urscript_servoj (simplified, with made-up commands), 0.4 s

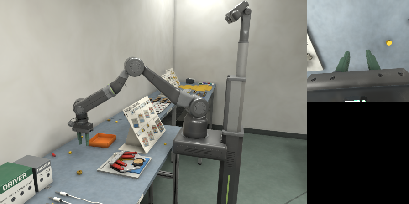R joints -31 64 55 0 61 -58, 658 279 89, 0 0 -100, 100 -2 0, 39. Torso joints 534. Base. Camera -121 1335 644, 31 -92 -24, -95 -32 0
servoj([-0.5341, 1.1109, 0.9599, 0.0017, 1.0726, -1.0184])
rq_move(164)
set_torso([0.534])
set_base([0.000, 0.000, 0.0000])

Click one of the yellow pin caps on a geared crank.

servoj([-0.4614, 1.3564, 0.4841, 0.0002, 1.3030, -1.0715])
